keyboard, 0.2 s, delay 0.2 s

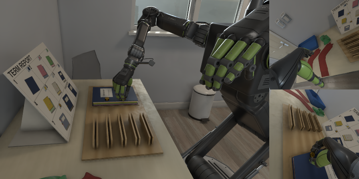R -26 417 799, -1 100 0, -52 -1 -85, 19, tips 15 30 125, 24 64 125, 6 64 125, -10 40 66, -22 39 60. L 197 124 347, 0 100 0, 92 0 39, 96, tips 15 12 123, 21 -106 124, 4 -106 125, -13 -107 122, -28 -104 102. Base. Camera 466, 3 43 90, 100 -6 0

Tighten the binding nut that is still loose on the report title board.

R> x19 thumb 1 7 -2 index -1 -2 -1 middle 0 -2 -1 ring 0 0 -1 little 1 0 -1
